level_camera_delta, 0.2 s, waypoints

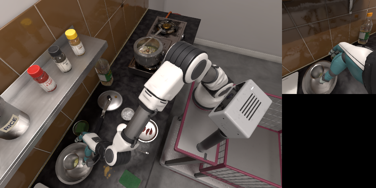R -282 687 127, -63 72 -29, -43 -2 90, 91, tips 15 -6 125, 21 99 126, 4 100 126, -13 100 122. Camera 869, -2 86 52, 100 3 0

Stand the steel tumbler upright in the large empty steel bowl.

done
